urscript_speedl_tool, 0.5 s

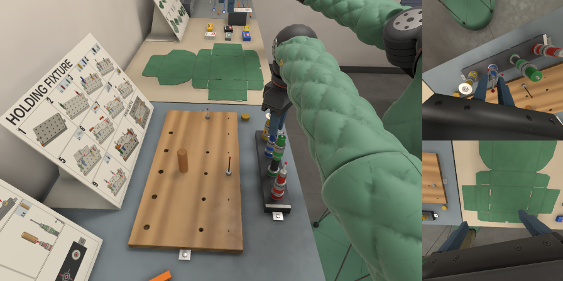R 53 243 985, 0 100 0, -22 0 98, 110. L 169 412 505, 0 100 0, -64 0 -77, 21. Base. Camera 516, 0 67 74, 100 -1 0

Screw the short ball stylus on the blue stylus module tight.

speedl(in_tool([0.000, 0.000, 0.000, 0.00, 0.00, 0.00]), a=5) # right
rq_move(0) # right
speedl(in_tool([0.000, 0.000, -0.002, -0.01, 0.01, -2.06]), a=5) # left
rq_move(206) # left
set_base([0.000, 0.000, 0.000])
